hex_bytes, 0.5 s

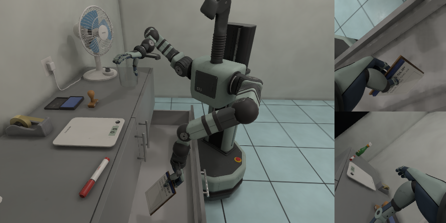R -186 307 852, -33 77 -54, -41 -63 -66, 81, tips 13 -31 89, 17 110 90, 3 110 91, -11 111 88. L -4 715 545, -70 69 -18, -66 -73 -18, 4, tips 12 -29 104, 19 -46 103, 2 -45 105, -10 -46 101. Camera 1236, 0 53 85, 100 1 0

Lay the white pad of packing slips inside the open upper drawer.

8008008008008008000008008008008008008008008008008008008007F063FB808327F97F8FFF80D7F780180080080080080D800800800800
